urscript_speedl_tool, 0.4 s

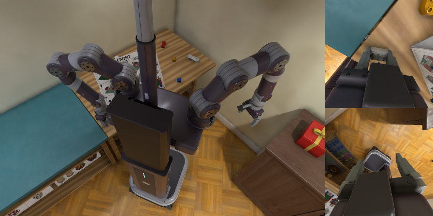R 486 1014 605, 0 100 0, 43 0 -90, 94. L -345 1126 645, 0 100 0, 31 0 95, 46. Base. Camera 1148, 0 83 55, 100 0 0

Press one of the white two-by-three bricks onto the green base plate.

speedl(in_tool([0.000, 0.000, 0.000, 0.00, 0.00, 0.00]), a=5) # right
rq_move(0) # right
speedl(in_tool([0.003, -0.002, -0.110, 0.00, 0.00, 0.00]), a=5) # left
rq_move(156) # left
set_base([0.000, 0.000, 0.000])
